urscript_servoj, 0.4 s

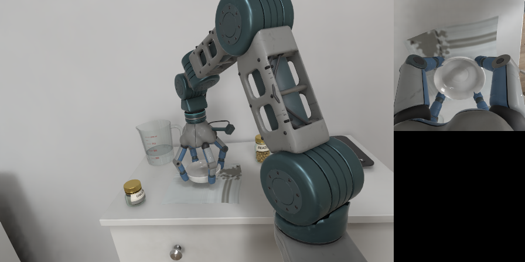R joints 40 -31 17 106 0 57 -84, 555 -162 44, 0 0 -100, 26 97 0, 94, tips 0 -56 157, 57 0 157, 0 57 157, -58 0 157. Torso joints 530. Camera 5 216 418, 77 -53 -35, -60 -79 -13
servoj([0.6942, -0.5422, 0.3032, 1.8423, -0.0033, 0.9985, -1.4610])
rq_move(105)
set_thumb([0.000, -0.056, 0.157])
set_index([0.057, 0.000, 0.157])
set_middle([0.000, 0.057, 0.157])
set_ring([-0.058, 0.000, 0.157])
set_torso([0.530])

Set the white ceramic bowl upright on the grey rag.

servoj([0.6959, -0.5433, 0.3107, 1.8514, -0.0037, 0.9800, -1.4616])
rq_move(128)
set_thumb([0.000, -0.042, 0.155])
set_index([0.035, 0.000, 0.154])
set_middle([0.000, 0.035, 0.154])
set_ring([-0.035, 0.000, 0.154])
